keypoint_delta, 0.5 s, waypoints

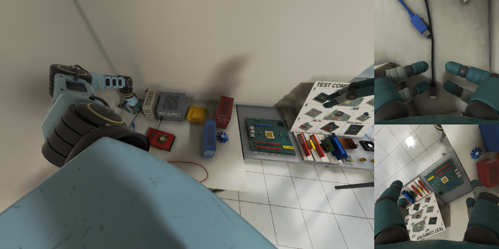R 456 263 202, 0 100 0, -77 0 64, 112, tips 19 -66 131, 19 66 131, -19 66 131, -19 -66 131. L -349 660 503, -6 98 -16, -94 0 35, 23, tips 19 19 109, 19 -20 109, -19 -19 109, -19 19 109. Base. Head 40 58. Camera 689, 0 85 53, 100 0 0

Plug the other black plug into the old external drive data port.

R500500500 L514527513506500498494500503t500497499i500504499m500504499r500496499
